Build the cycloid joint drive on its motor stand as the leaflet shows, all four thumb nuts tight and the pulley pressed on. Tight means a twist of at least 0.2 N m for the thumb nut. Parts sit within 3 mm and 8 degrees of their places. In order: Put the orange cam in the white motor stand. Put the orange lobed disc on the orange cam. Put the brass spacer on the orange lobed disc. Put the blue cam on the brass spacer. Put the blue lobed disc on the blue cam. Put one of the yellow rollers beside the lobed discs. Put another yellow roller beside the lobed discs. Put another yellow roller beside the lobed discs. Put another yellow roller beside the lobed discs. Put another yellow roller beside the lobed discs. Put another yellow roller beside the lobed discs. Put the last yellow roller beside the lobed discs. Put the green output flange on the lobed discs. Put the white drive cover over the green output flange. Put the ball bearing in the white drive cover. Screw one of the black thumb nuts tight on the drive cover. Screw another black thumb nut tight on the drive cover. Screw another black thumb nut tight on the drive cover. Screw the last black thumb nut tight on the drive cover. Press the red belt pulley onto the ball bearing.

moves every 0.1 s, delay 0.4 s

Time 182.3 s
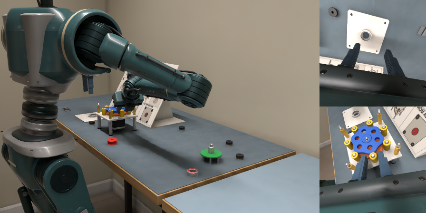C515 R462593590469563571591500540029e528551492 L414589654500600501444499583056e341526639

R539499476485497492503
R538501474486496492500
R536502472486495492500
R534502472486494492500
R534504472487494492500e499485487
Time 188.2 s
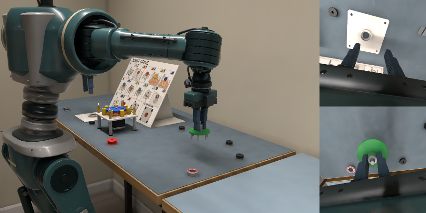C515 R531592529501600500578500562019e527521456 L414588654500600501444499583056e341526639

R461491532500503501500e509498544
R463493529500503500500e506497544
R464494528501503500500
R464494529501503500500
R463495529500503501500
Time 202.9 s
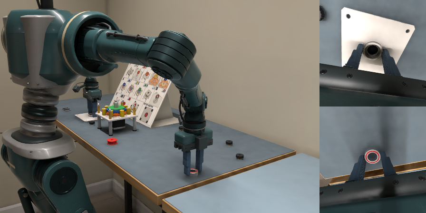C515 R526617491500600499583500556034e508523430 L419615651500600500444500583043e348535641

L510467489
L512469485
L516472481
L519475477
L519481474
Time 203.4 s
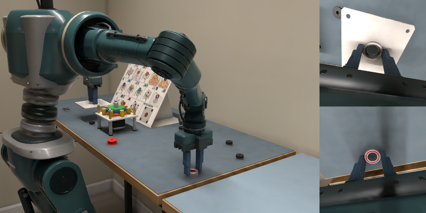C515 R526617491500600499583500556034e508523430 L422597647500600500444500583043e347531642

L519488474e521499507
L519493473
L519495472
L521496472
L521497472
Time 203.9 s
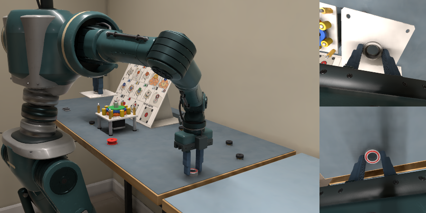C515 R526617491500600500583500556034e508523430 L431585634500600500444500583043e357530645

L516498478
L510500486
L504500493
hold
hold
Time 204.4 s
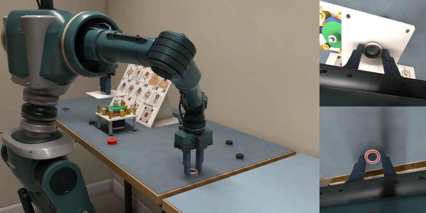C515 R526617491500600500583500556034e508523430 L442583620500600500444499583043e372533648

hold
L502501499
L504501496
L508500491
L510500488
L511500486
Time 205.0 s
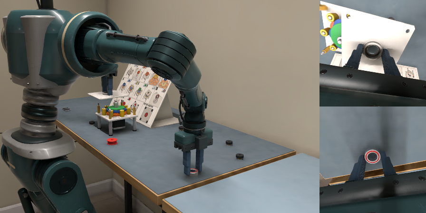C515 R526617491500600499583500556034e508523430 L443583618500600500444500583043e374533648

L511500485
L511500484
L511500484
L511500484
L511500484
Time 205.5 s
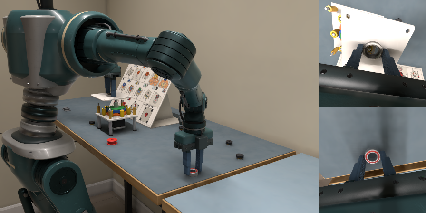C515 R526617491500600499583500556034e508523430 L448583612500600500444500583043e382535647

L508504488
L504508494
L501509498
L500508499
hold
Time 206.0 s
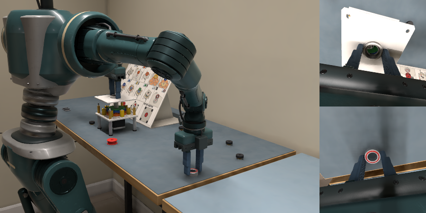C515 R526617491500600500583500556034e508523430 L454584603500600500444499583043e392537646

hold
hold
hold
L500500501
L500501501
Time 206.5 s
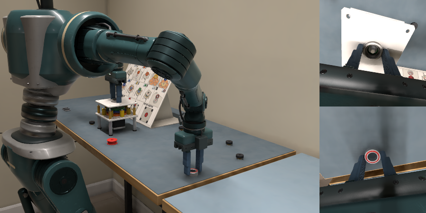C515 R526617491500600500583500556034e508523430 L454587603500600500444500583043e392538645

L500502500
L500502500
L500503500
L500503500
L500503500
L500503500
L501504501
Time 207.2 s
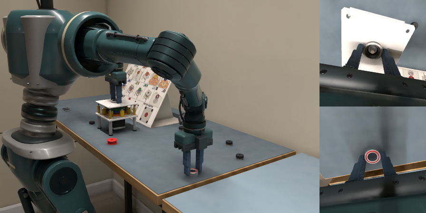C515 R526617491500600500583500556034e508523430 L454589603500600500444500583043e392539645

L501504501
L501503501
L500503501
L500503501
L500504501
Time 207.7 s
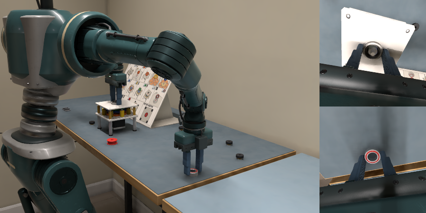C515 R526617491500600499583500556034e508523430 L454590603499600500444500583043e392540645

L501505501
L501503500
L501503500
L500504500500499500500
L500500500500500500500
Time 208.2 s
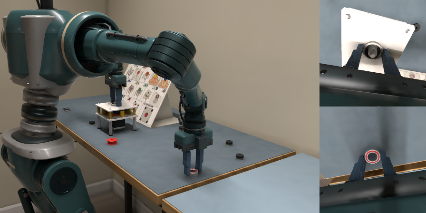C515 R526617491500600500583500556034e508523430 L454592603500600500444500583043e392541645

hold
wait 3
L500500500500500500514
L500500500500500500513
hold
hold
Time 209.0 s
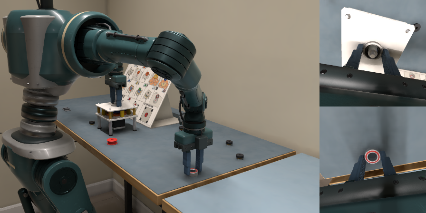C515 R526617491500600500583500556034e508523430 L454592603500600500444500583043e392541645

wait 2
R500494500 L501495500
R499486501 L500488501500501500500
R495476507 L497480503500504500500
R490469514 L493476506500507500503
R485467523 L491482509500510500500
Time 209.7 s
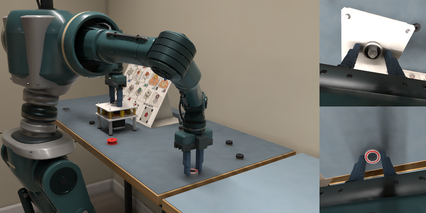C515 R526617491500600499583500556034e507523429 L454591603500600500444500583056e392540645

R481469530 L489492510500513500495
R480474531 L488498510500515500500
R479479531 L487498511500515500500
R479482532 L487498512500515500500
R478483534 L487499512500515500500
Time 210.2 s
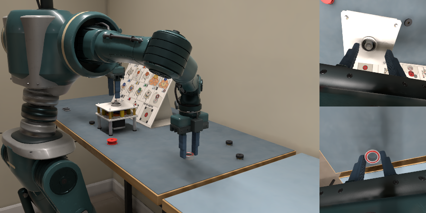C515 R521602499500600500583500556034e508522430 L451582606500600500455500589059e387535647

R477483535 L486500512500515500500
R476484536e529496544 L486500512500514500500
R475486538 L486499511500514500503
R476488539 L486500511500515500497
R476490539 L487501511500515500500
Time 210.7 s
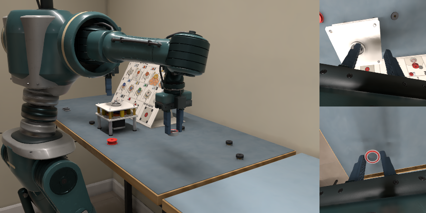C515 R509590516500600499583500556034e522523446 L444581612500600500483500598054e377534648

R476491540 L487501511501515500493
R476493540e509495558 L486502511501515500500
R476496538e504495555 L486503511500514500500
R476497537 L486504511500514501500
R476498537 L487503510500515501500
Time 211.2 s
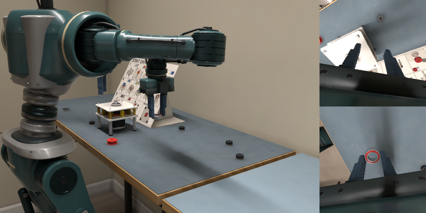C515 R496583537500600499583500556034e534522477 L436581618500600500511500599050e366532647

R476498537 L487503510500515500503
R475498537 L487505511500515500497
R475498539 L487506511500515500500
R475498540 L487506511500515500495
R475498539 L487507511500514500500
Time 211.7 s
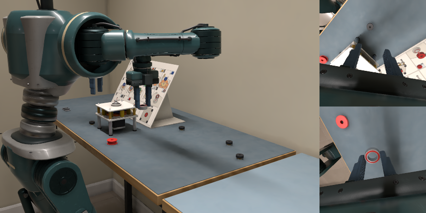C515 R482582558500600499583500556034e532520507 L429583624500600500538500592050e356531645

R476498538 L486507511500514500500
R476499538 L486508510500515500500
R475500538 L487509510500515500500
R475503536 L488509510500514500500
R478506533 L489508509500513500503
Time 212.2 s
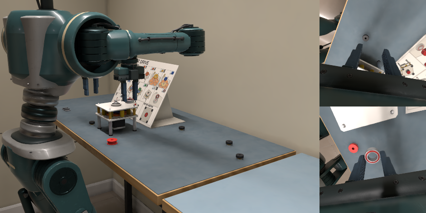C515 R468581580500600499583500556034e522521531 L421586630500600500563500578046e346529642

R484506525 L492506506500510500500
R491504517 L495504504500506500496
R497502508 L497502502
R499500502
hold
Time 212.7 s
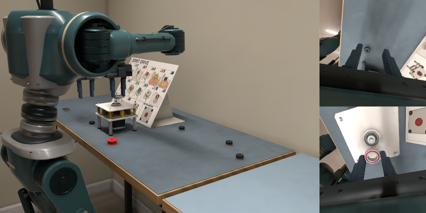C515 R455582599500600499583501556034e507523547 L415591635500600500581500559049e340528638

hold
hold
R501500500
hold
hold
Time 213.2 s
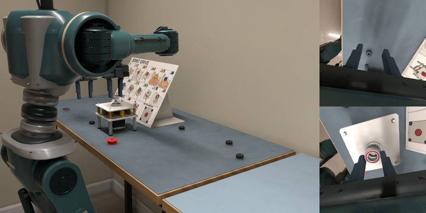C515 R453583602500600500583500556034e506523549 L413592636500600500583500556045e339528638

hold
R501501500
R502502500
R502504500
R502504500
R502504500
R501504500
R500504500
R500504500
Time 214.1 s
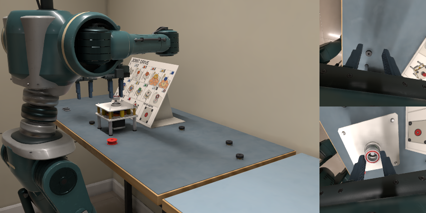C515 R454584602500600500583500556034e506524548 L414592636500600500583500556045e339528638

R499504501
hold
R500500500
hold
hold
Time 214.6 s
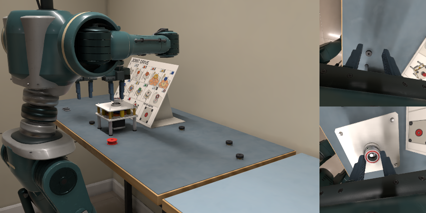C515 R455586602500600499583500556034e506525548 L413592636500600500583500556045e339528638

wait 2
R499500500
R498500500
R499501500
R500503500
R500503500
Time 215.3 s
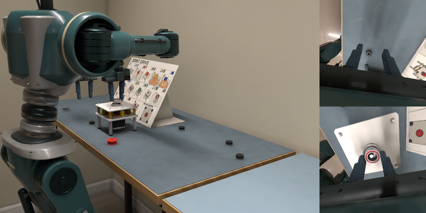C515 R455586602500600500583500556034e506525548 L413592636500600500583500556045e339528638

R500503500
R500503500
R500503500
R500502500
R500502500
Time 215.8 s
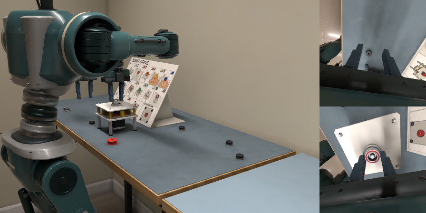C515 R454587602500600499583500556034e506526548 L413592636500600500583500556045e339528638

R500503500
R500503500
R500502500
R500503500
R500503500
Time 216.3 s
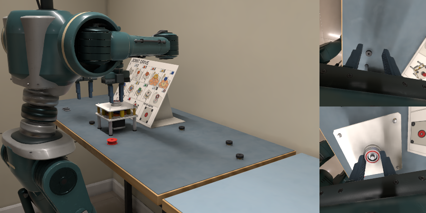C515 R454589602500600500583500556034e506526548 L413592636500600500583500556045e339528638

R500503500
R500504500 L500500500
R500505500
hold
R500500501
hold
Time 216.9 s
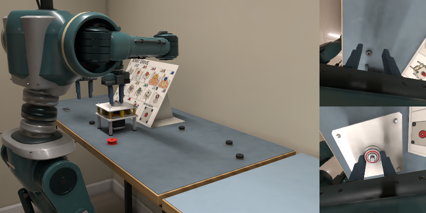C515 R454590602500600500583500556034e506527548 L413591635500600500583500556045e339528638

hold
hold
hold
R500500500500500500514
R500500500500500500510
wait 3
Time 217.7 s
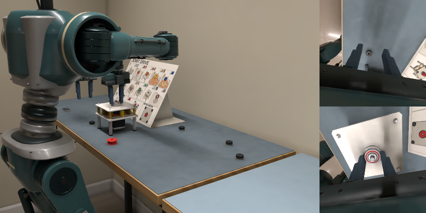C515 R454590602500600499583500556037e506527549 L413591635500600500583500556045e339528638

hold
R500494500 L501501499
R501487500501499500500 L502502497500500500503
R509482496501494500500 L503503495
R517482491500489500500 L504503494
R522489488500485500500 L505504494500500500496
R524496487500483500500 L505505493500500500495
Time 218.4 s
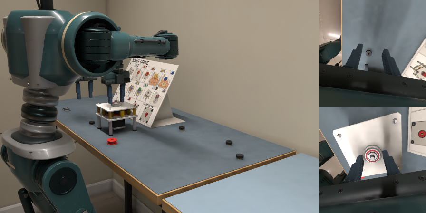C515 R454587602500600500583500556044e506525548 L414592635500600500583500556045e339528638

R525498487499483500500 L505505493
R525499486499483500500 L504505494
R525500486500483500500 L504506493
R526500486500483500500 L504506493
R525499488500482500500 L504506494
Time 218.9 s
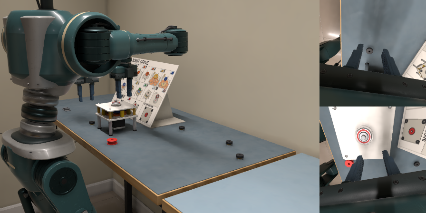C515 R466582596500600500564500577044e515522539 L416594631500600500583500556043e342530640

R524499490500482500503 L504506495
R523499493500483499500 L504506495
R523499497499483499500 L503507495
R523500500499483500495 L503507495
R523501502500483500500 L504506495
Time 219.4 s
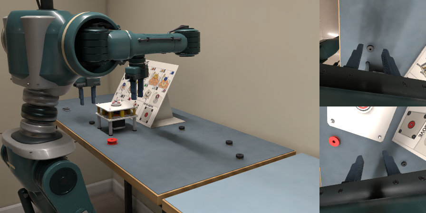C515 R480581589500600501535500594044e524522528 L419597628500600500583500556043e345532641

R524503504500483500500 L504506495
R525506504500483500500 L503507495
R525508504500483500500 L503507495
R525508504500483500500 L504507495
R525510505500482500500 L504508495
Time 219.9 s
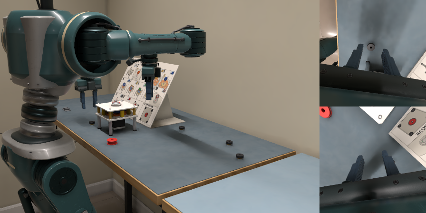C515 R493582589500600500503500600042e527522523 L421601625500600500583500556043e348535642

R524512505500482500500 L504508494
R523515505500483499500 L503508495
R522516504500483499500 L502509496
R522517505500483500500 L501509496
R523518507501484500500 L501508497
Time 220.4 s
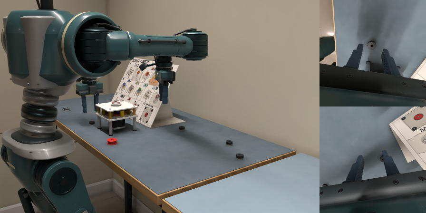C515 R507587592500600500470500595042e528525520 L423605622500600500583500556043e351537642

R522524513501487500500 L501509499
R521529520500491500500 L501509501
R515534519500493500500 L501509501
R509535515500495499500 L500508500
R504529508 L500506499
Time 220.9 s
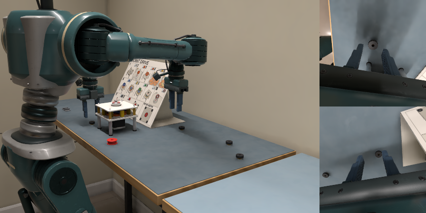C515 R519598596500600500443500582042e526530523 L423610621500600500583500556043e353540642

R500518503 L500503500
R499509500501500500500 L500502500
hold
hold
hold
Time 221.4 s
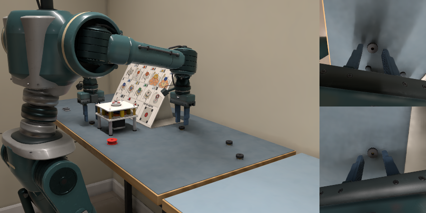C515 R524613603500600500437500578042e520538531 L424614621500600500583500556043e354541642

R500504501500500500503 L500503500500500500497
R501508501500500500494 L500507500500500500490
R501509500 L499508500500500500496
R501508500 L499506500
L500504501
hold
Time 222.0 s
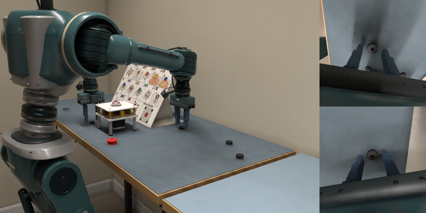C515 R524615603500600500437500578045e519540531 L424615621500600500583500556035e354542642

L500500500
R499500500500500500497 L500499499500500500497
L500500500500500500507
L500500500
hold
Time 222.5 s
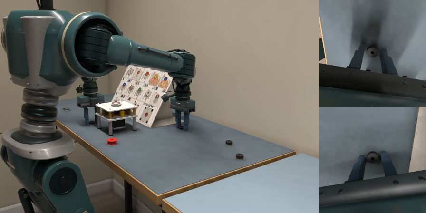C515 R524618603500600500437500578036e519541531 L424617621500600500583500556036e354543642

R500500500500500500479 L500500500500500500479
hold
hold
hold
hold
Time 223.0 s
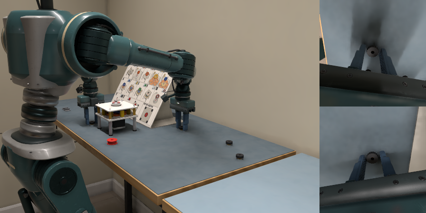C515 R524618603500600500437500578028e519541531 L424617621500600500583500556032e354543642

hold
R500495500 L500496500
R500489500 L499491500
R499481498 L499483500
R497475494500501500500 L500478500
R494472489500502500500 L501474499
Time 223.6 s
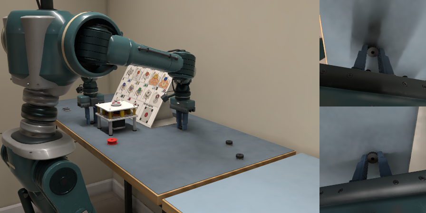C515 R524618603500600500437500578023e519540531 L423617621500600500583500556024e354543642

R490473485500502500500 L501472498
R488476483500502500500 L501471498e501488503
R486479484 L501472497
R485480484499502500500 L503473496
R483480484 L505474494
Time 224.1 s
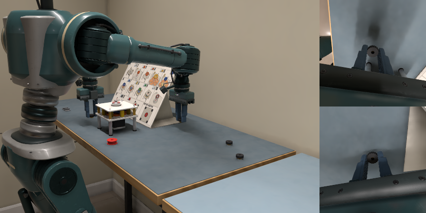C515 R522606599500600501439500579023e525533525 L423606621500600500583500556024e352538643

R481482483500501501500e506487488 L508475491
R479484482500501501500 L511477487
R478485482500502500500 L514485484
R476486481 L515494481
R475488481499501501500 L515499481
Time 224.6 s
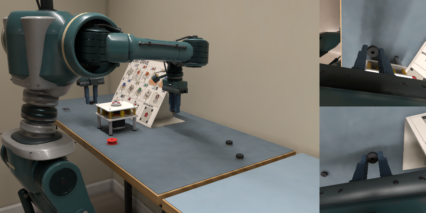C515 R514594590501600501441500581023e529527517 L425591618500600500583500556024e355534644

R476490482499501501500 L513502481
R482493487 L508505487
R488496492500501500500 L504506495
hold
R499500499
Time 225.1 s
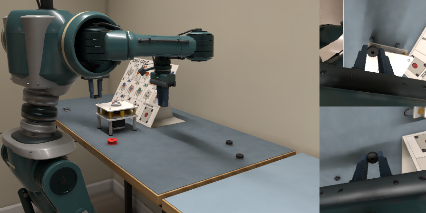C515 R501586580500600500443500582023e531523511 L433585609500600500583500556024e369536647

L500500500
hold
hold
hold
L501500500
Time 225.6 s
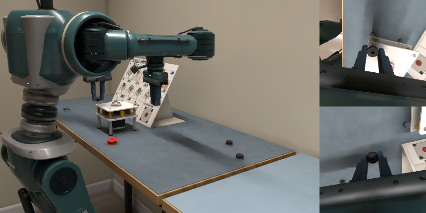C515 R497585577500600500444500583023e531523511 L434587606500600500583500556024e371537647

L501501500
hold
L500502500
L500502500
L500502500
L500503500
hold
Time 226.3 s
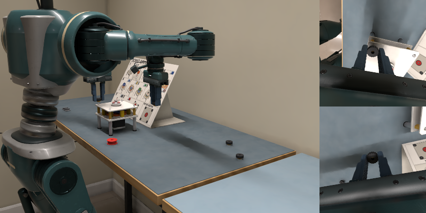C515 R497585577500600500444500583023e531523511 L435588606500600500583500556024e371537647

L500502500
L500502500
L500502500
L500500500
hold
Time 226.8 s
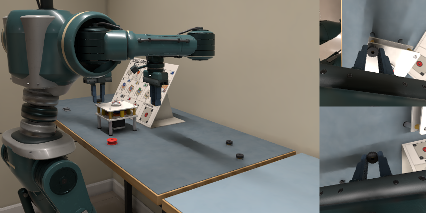C515 R497585577500600500444500583023e531523511 L435589606500600500583500556024e371538647

hold
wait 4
L500501500
L500502500
L500503500
L501502500500511500500
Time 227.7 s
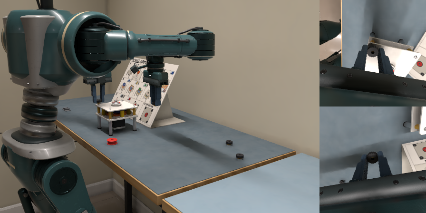C515 R497585577500600500444500583023e531523511 L435589606500600500583500556024e371538647

L501502500500529500500
L501502500500542500500
L501502500500546499500
L501502500500547499500
L501502500500546499500
L501502500500546499500
